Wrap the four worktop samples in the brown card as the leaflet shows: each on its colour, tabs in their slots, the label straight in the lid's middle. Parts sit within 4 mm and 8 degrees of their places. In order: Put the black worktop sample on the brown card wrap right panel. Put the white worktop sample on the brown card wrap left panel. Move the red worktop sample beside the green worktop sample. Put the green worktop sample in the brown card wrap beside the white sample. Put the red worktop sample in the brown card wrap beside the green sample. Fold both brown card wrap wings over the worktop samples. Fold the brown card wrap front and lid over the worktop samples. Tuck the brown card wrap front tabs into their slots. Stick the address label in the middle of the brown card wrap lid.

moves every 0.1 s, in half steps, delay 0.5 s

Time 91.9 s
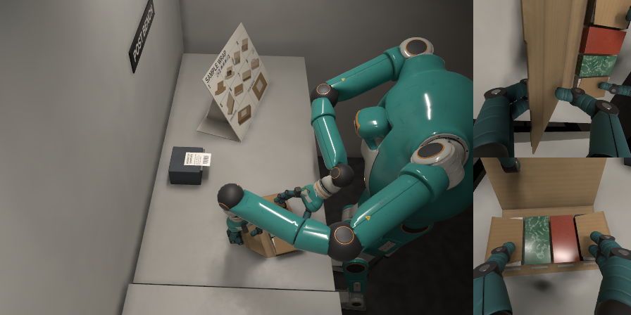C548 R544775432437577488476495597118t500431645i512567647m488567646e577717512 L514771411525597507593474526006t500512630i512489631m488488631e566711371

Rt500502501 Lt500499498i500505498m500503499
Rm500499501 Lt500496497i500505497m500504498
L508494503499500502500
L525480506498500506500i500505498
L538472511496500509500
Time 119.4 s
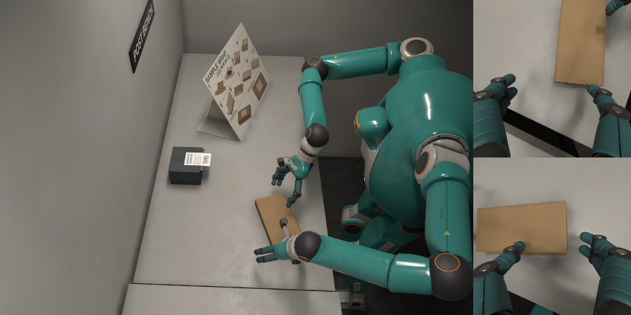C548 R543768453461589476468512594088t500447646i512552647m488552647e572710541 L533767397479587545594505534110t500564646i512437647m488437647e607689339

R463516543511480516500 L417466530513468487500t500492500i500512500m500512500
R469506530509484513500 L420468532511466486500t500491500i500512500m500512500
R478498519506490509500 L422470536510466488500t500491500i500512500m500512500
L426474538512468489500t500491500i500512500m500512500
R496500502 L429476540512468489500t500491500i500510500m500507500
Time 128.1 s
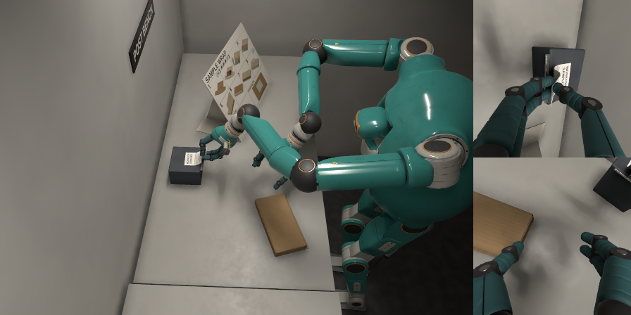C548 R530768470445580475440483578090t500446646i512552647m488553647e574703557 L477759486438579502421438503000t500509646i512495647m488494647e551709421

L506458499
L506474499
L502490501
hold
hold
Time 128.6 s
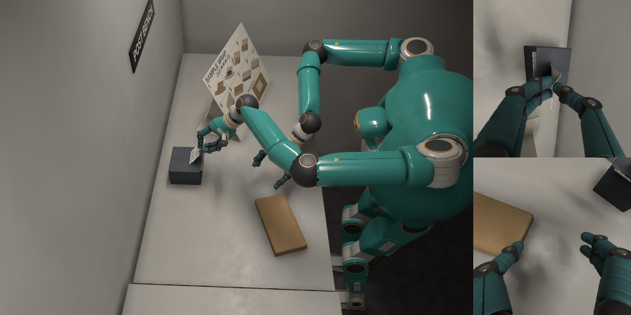C548 R530768470445580475440483578090t500446646i512552647m488553647e574703557 L476749487438579502421438503000t500509646i512495647m488495647e550704421

L501492484501506498500
L504484464501514498500
L508474436502522497500
L514466419503532495500
L526466412500538496500
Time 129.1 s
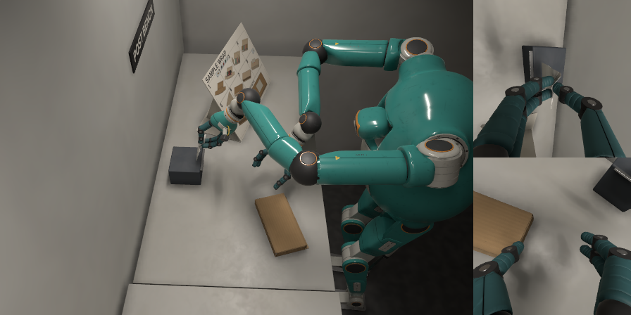C548 R530768470445580475440483578090t500446646i512552647m488553647e574703557 L477744487438579502421438503000t500509646i512495647m488495647e550701420

L535472416500538496500
L545480422500538496500
L554486428502540497500
L564494434501540498500
L572502440501538498500
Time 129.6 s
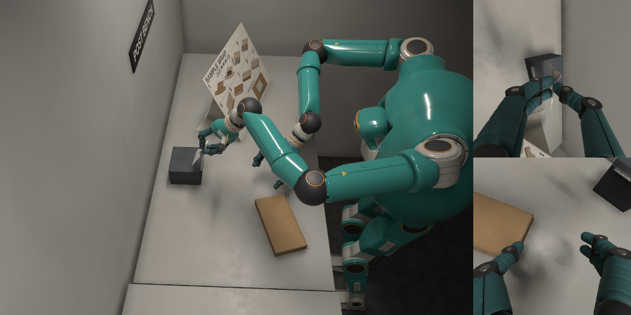C548 R530768470445580475440483578090t500446646i512552647m488553647e574703557 L479738472442580515422440518000t500509646i512495647m488495647e551699403

L580510447501538498500
L584518452501540498500
L586526455500540500500
L588534459502538501500
L590544463502538501500
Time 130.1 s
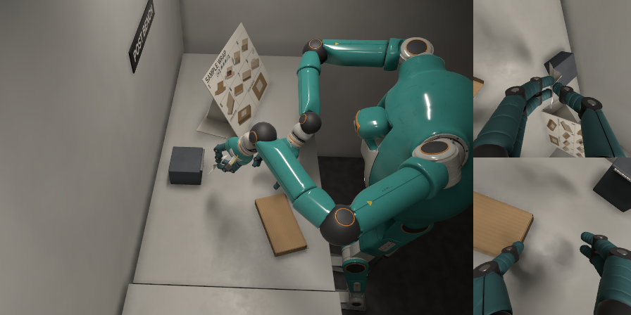C548 R530768470445580475440483578090t500446646i512552647m488553647e574703557 L494734453452581534432441545000t500509646i512495647m488495647e562697374

L590550468502538501500
L583558470503538502500
L574562474503536502500
L552552481502528501500e530494483
L529536488502518501500
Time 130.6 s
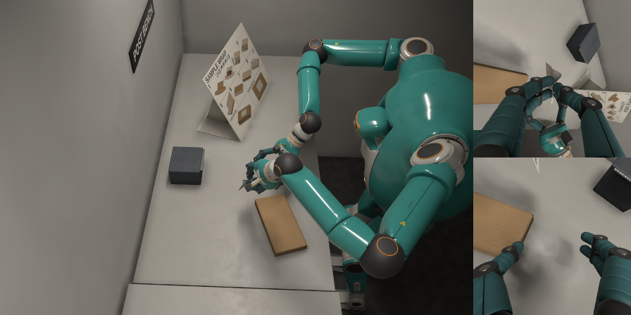C548 R530768470445580475440483578090t500446646i512552647m488553647e574703557 L518741441467581549453441565000t500509646i512495647m488495647e580695353

L512518493
L504508498500504500500
hold
L500500500
L500500500
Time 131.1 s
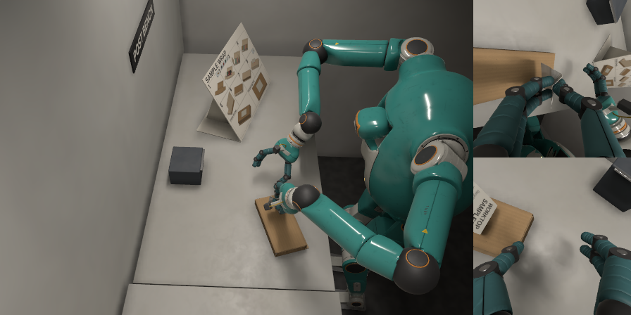C548 R530768470445580475440483578090t500446646i512552647m488553647e574703557 L537755434481579558476439575000t500509646i512495647m488495647e595693344

R501500498 L502510497496502500500
R502502497 L505518492492504497500
L505520492491504496500
R498502499 L503518492488502497500
R499502497 L501514491483500496500
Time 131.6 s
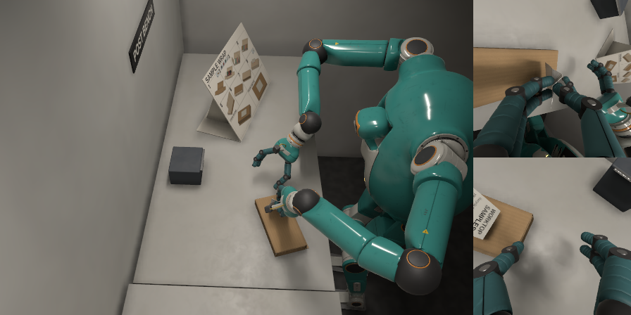C548 R530768470445580475440483578090t500446646i512552647m488553647e574703557 L538757434483579559478438576000t500509646i512495647m488495647e595693344

R500502496 L502512489479500496500
R501502491 L504510491475500494500
R501502487 L503510492474500493500
R502500482 L503508492469500492500
R503500481 L502506494466500490500
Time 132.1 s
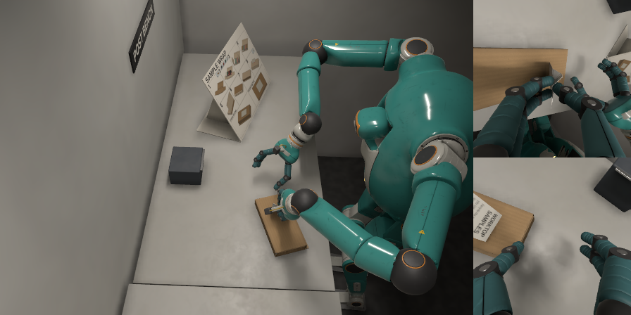C548 R530768470445580475440483578090t500446646i512552647m488553647e574703556 L539761432486584552478446581000t500509646i512495647m488495647e594694344

R504500483 L502502497469500492500
R504502486 L500500500475500494500
R503500488 L501502498478500493500
R502500489 L501502498480500494500
R500500493 L500500500488500497500t500496498m500501500
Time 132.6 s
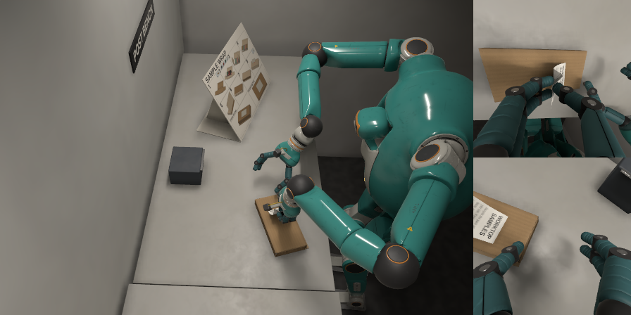C548 R531768466445580475440483578090t500446646i512552647m488553647e573704553 L540764429492595530476469592000t500509646i512495647m488495647e587696348

hold
hold
hold
hold
R502508501 L494502501500502500500
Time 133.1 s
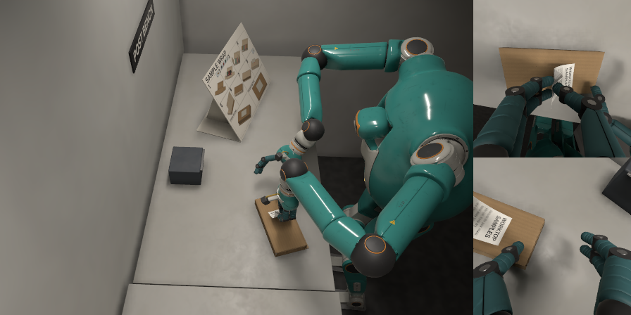C548 R532768463445580475440483578090t500446646i512552647m488553647e572705550 L540764428497600509474491596000t500509646i512495647m488495647e577699356

R502516501 L492502502500504500500
R500518500 L494506498
R500516500 L499512494
R501516498 L502518489
R500514500 L503522488
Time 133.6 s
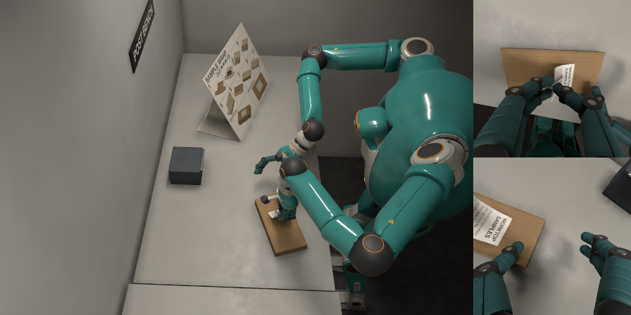C548 R532769463445580475440483578090t500446646i512552647m488553647e572705550 L540764428498600509474491596000t500508646i512495647m488494647e577699357

R500510500 L503526488m500503499
L502526489
L500524493
L499520494
R499508502t500498500 L499514497
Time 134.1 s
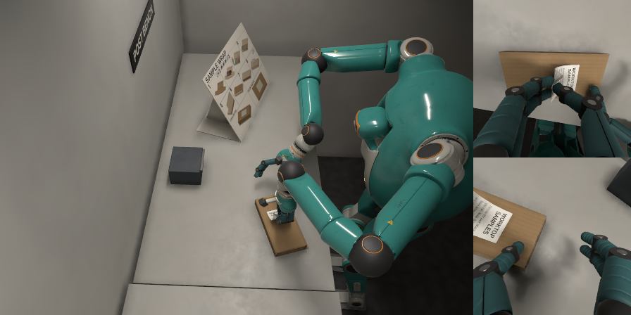C548 R532773463445579475440483578089t500446646i512552647m488553647e573708549 L539767427498600509476491597000t500508646i512495647m488494647e577700357

L498508499
L497506501
hold
Rt500497500
hold
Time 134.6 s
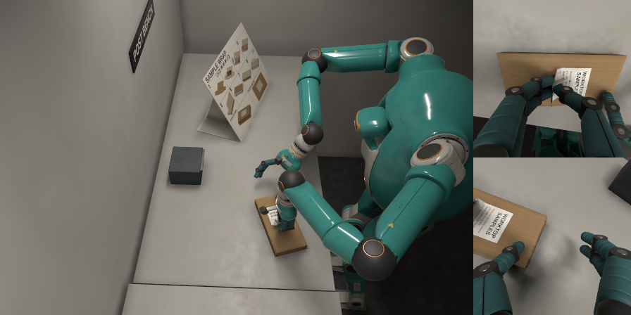C548 R532773462445579474440484578088t500447646i512552647m488553647e573708550 L540774424498600508476491597000t500508646i512495647m488494647e578702355

L498498503498500499500t500498499i500502499m500502499
Rt500497500 L497502505489500498500t500499500i500501500m500501500
L496506507479500496500t500501500i500499500m500499500
Rt500497500 L497506505475502494500t500502500i500498500m500498500
Rt500497500 L497508501477500495500t500501500i500501499m500501499
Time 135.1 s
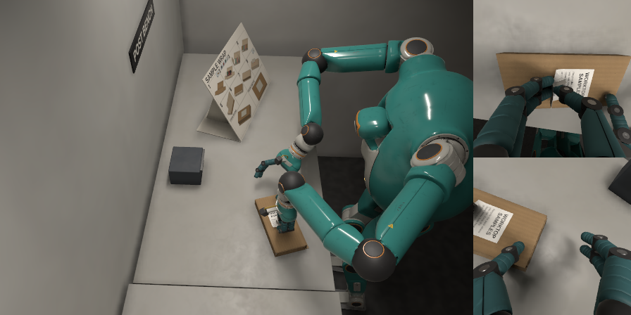C548 R532773462445579474440484578089t500447645i512552647m488553647e573708550 L540775424498600508476492597000t500508646i512495647m488494647e579703355

L499508497485500497500t500503501i500500499m500500499
L501506491t500507501i500498499m500497499
L500506488t500518502i500487499m500487498
L501506487t500511502i500494499m500494498
L501506487t500520502i500488499m500486498
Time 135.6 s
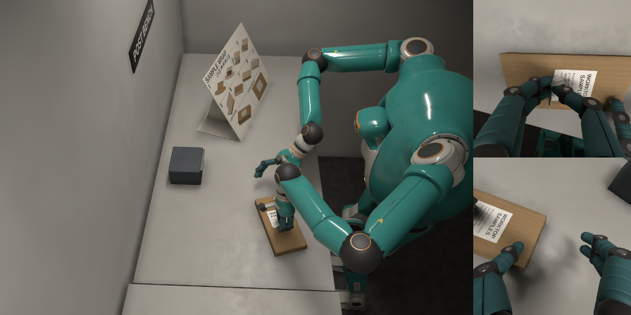C548 R532773463445579474440484578090t500446645i512552647m488553647e573708550 L540775425502600494476506597000t500507644i512492648m488491648e573705361

L503506485501500498500t500518503i500496500m500488499
L503506481t500527502i500489500m500477499
L503504481t500527501i500490500m500471500
L503504485498500499500t500528501i500491500m500467500
Rt500502501 Lt500523501m500469500
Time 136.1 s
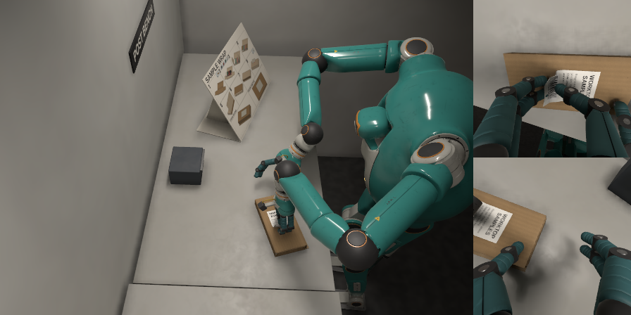C548 R532773463445579474440484578090t500446645i512552647m488553647e573708550 L540775424502600491476509597010t500513643i512484646m488488646e571705363

Rt500503501 Lm500490501
Rt500504501 Lt500510502m500507503
Lt500505502m500513502
Rt500505500 Lt500502503m500511502
Rt500506500 Lt500500502
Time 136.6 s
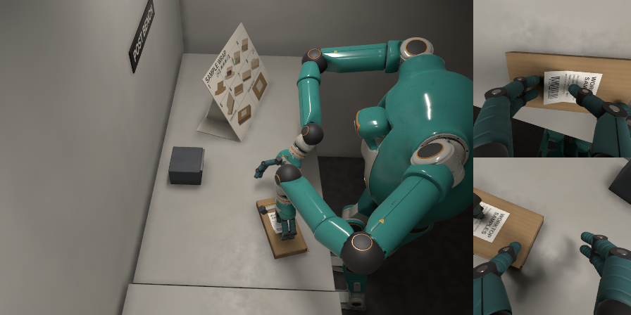C548 R532773462445579473440484578094t500442645i512552647m488553647e573708549 L540775421501600492476508597053t500538643i512472646m488465644e574704360

Lt500499502
Rt500506501 Lt500497502m500501500
Rt500506501 Lt500496502
Rt500507501 Lt500495501
Lt500494501
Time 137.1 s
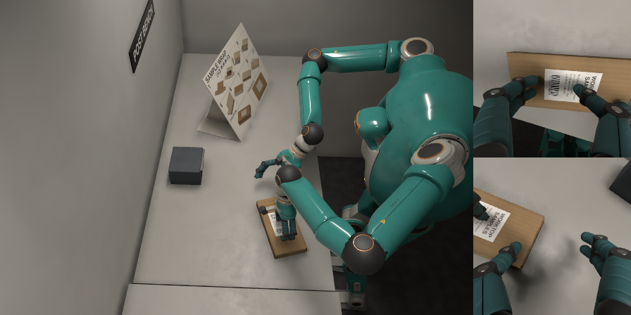C548 R532773462445579473440485578093t500443645i512552647m488553647e573708549 L540775421501600493476507597055t500542645i512470646m488468646e574704360

Rt500507501 Lt500493500
Rt500507501 Lt500492500
Lt500494499i500502500m500503500
L500512500t500493499i500503500
L497510508t500491499i500504501m500505500
L494510520t500492499i500504500m500504500
L489510531i500505500m500505500
Rt500506500 L487508542498500499500t500495500
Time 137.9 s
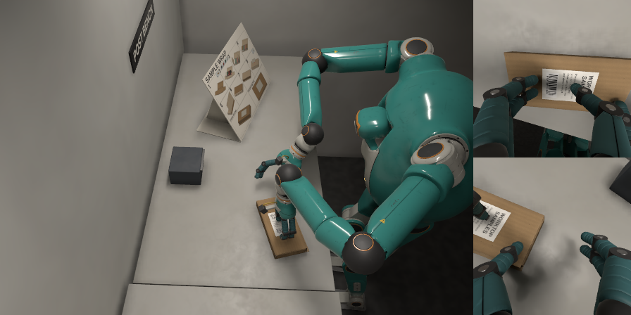C548 R532773462445579473439485578090t500445645i512552647m488553647e573708550 L540775422501600494476506597050t500538647i512470646m488470647e574704360

L486506548500500500500t500501501i500501500m500501500
L489506536504500500500t500498500i500505499m500505499
L494504517511500502500t500494499i500508498m500509498
L499504502520500506500i500508498m500508498
Rt500503501 L502502494529500507500t500504503i500498501m500498501
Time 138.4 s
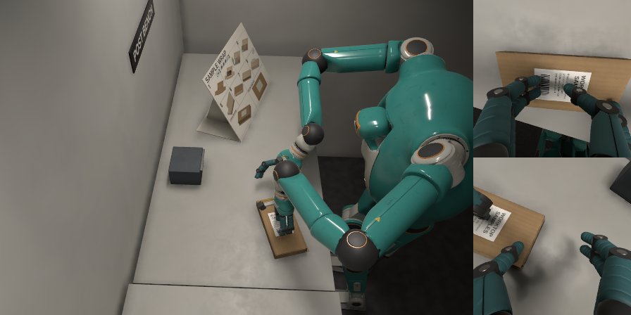C548 R532773462446579473439485578090t500446646i512552647m488553647e573708550 L539775426502600493476508597032t500525644i512475647m488475647e571706364

L504500486523500505500t500506503m500494502
L506500475t500506502i500493502m500491502
Rt500502500 L508502462i500493502m500492502e525480473
R497506505 L511504453t500502500i500493502m500492502e529474469
R498496506504500500500t500502500 L516494442502498501500i500493502m500492502
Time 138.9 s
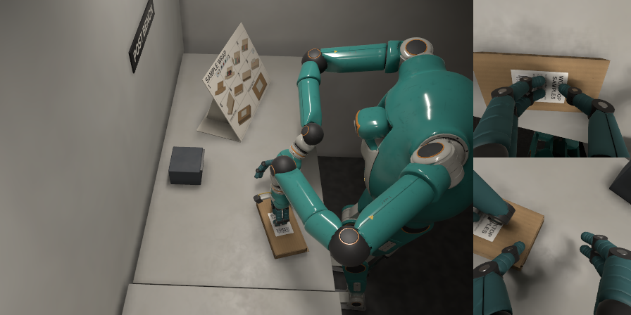C548 R532773462445579473439485578088t500448645i512552647m488553647e573708550 L537776433499600501476499597017t500517643i512483645m488483645e570708365

R501482510 L520482436502498504500t500502500i500493501m500492501
R504466512t500499500 L522470436506498509500t500504500i500494500m500493500
R508458517t500497500 L526462441510498514500t500502500i500500499m500500499
R510456525 L529460445513498520500t500508500i500495499m500496499
R511456531 L530458446515496524500t500503499i500500499m500501499
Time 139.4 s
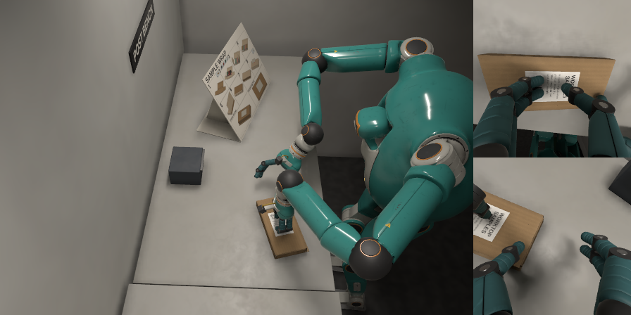C548 R532773462445579474439484578088t500447646i512552647m488553647e573708550 L538775426497599511477489597027t500523646i512479646m488479646e578703356

R513454539 L532456447519494526500t500510500i500491500m500492500
R511454545 L533454452523492527500t500502500i500498500m500498500
R509466537 L527458465520492525500t500510500i500490500m500490500
R504480524 L518466476516494520500t500513500i500487500m500487500
R500488514 L515472481516494515500
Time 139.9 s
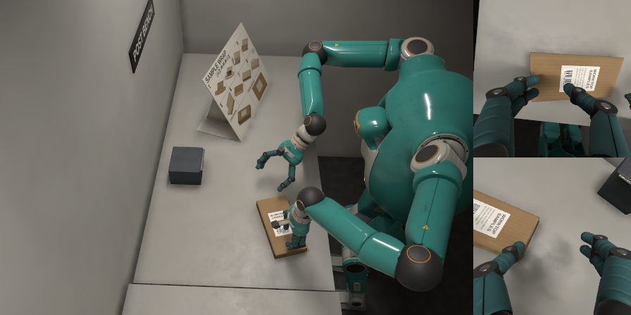C548 R533764467445580475439483578089t500447646i512552647m488553647e573702554 L544767409485597518477479595038t500527646i512472647m488471647e598687343

R501488513 L514474483516494515500
R502492508 L509482487510496511500
hold
hold
hold
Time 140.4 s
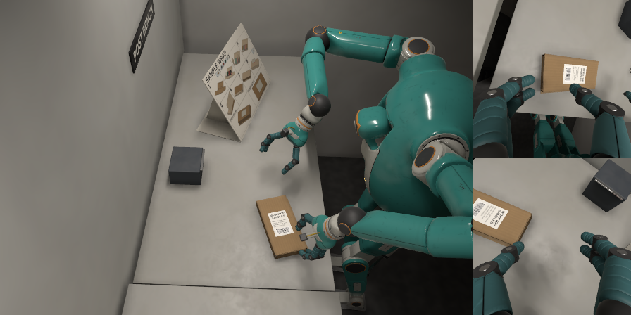C548 R536754476445580475439483578089t500446646i512552647m488553647e576694564 L552755399463587532478458588059t500539646i512462647m488462647e621658344

hold
hold
hold
L500500500
hold
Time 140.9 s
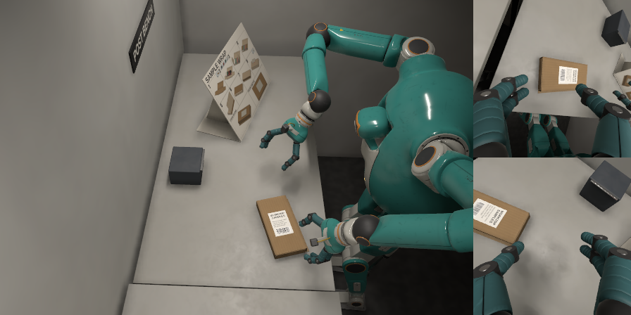C548 R536752478445580475439483578089t500446646i512552647m488553647e576693566 L554751396456581537479450584075t500547646i512455647m488455647e628652347

hold
hold
hold
hold
hold
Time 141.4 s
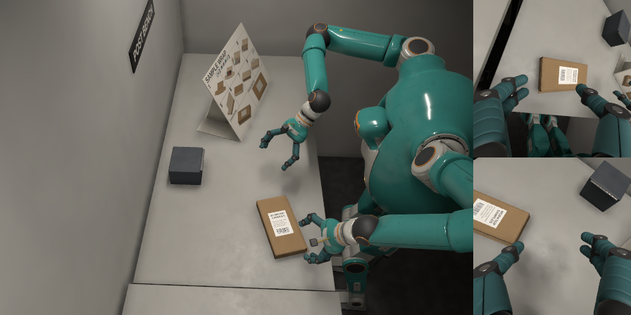C548 R536752478445580475439483578089t500446646i512552647m488553647e576693566 L554751396456582537479450584075t500547646i512455647m488455647e628653347

hold
hold
hold
hold
hold
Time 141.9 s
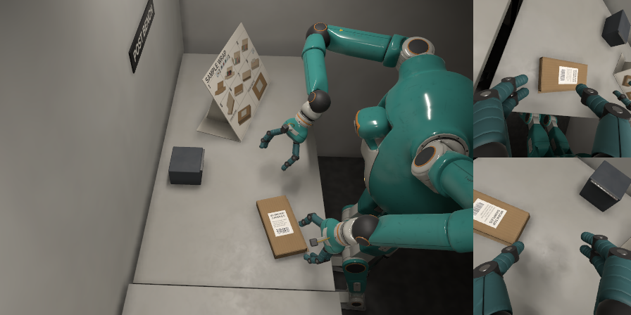C548 R536752478445580475439483578089t500446646i512552647m488553647e576693566 L554751396456582537479450584075t500547646i512455647m488455647e628653347

done
